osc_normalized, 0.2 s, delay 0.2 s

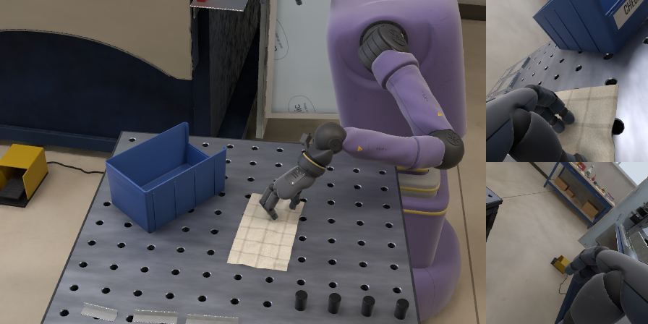R 412 37 1048, 0 0 -100, 100 0 0, 83, tips 17 -11 104, 26 92 107, 7 92 107. L 313 662 815, 2 -2 -100, -76 -65 0, 39, tips 16 -13 105, 26 -68 106, 7 -68 106. Camera 217 1809 1815, 13 -79 -60, -98 -18 2

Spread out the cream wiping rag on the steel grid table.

[0.000, 0.000, 0.000, 0.000, 0.000, 0.000, -1.00, 0.000, 0.000, 0.000, 0.000, 0.000, 0.000, 0.000, 0.000, 0.000, -0.005, -0.085, -0.002, 0.000, 0.000, 0.000, 0.04, 0.000, 0.000, 0.000, 0.000, 0.000, 0.000, 0.000, 0.000, 0.000]
